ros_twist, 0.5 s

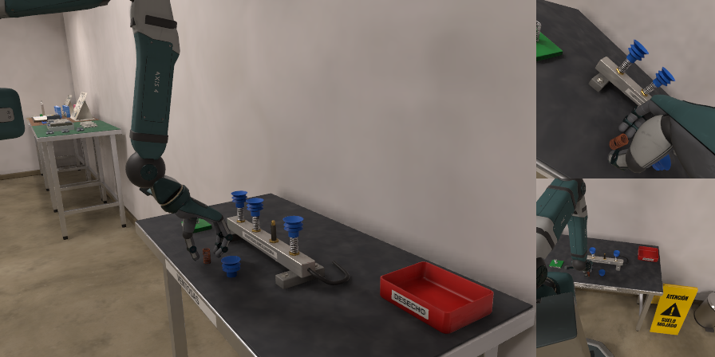R 434 -174 27, 0 0 -100, 89 -45 -1, 33, tips 15 23 125, 21 71 125, 4 71 125. Base. Camera -180 -852 415, 76 61 -24, 62 -79 -4

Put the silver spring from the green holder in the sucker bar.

twist: {linear: {x: 0.062, y: 0.083, z: 0.102}, angular: {x: 0.00, y: -0.01, z: 0.23}}
gripper: {position: 0.033}
thumb: {thumb_x: 0.000, thumb_y: 0.000, thumb_z: 0.000}
index: {index_x: 0.000, index_y: 0.000, index_z: 0.000}
middle: {middle_x: 0.000, middle_y: 0.000, middle_z: 0.000}
cmd_vel: {linear: {x: 0.000, y: 0.000}, angular: {z: 0.000}}
